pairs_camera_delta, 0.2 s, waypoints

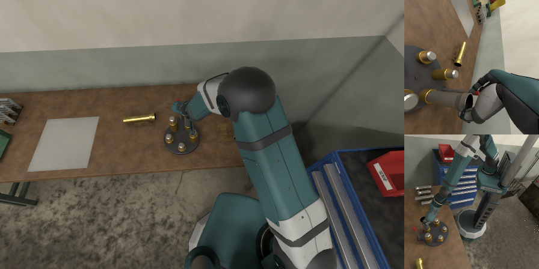R -79 -117 893, 25 -4 97, -91 -35 22, 27, tips 16 18 124, 16 76 126, 7 45 63. Base. Camera 1737, 0 -48 -88

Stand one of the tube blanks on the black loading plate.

position x=+8 y=-11 z=-24 rotation rx=+0.2 ry=-0.2 rz=+0.7 grip=+10 thumb thumb_x=-1 thumb_y=-8 thumb_z=+0 index index_x=+0 index_y=+7 index_z=-1 middle middle_x=+0 middle_y=-1 middle_z=+4 | base forward=+0 left=+0 turn_left=+0.0
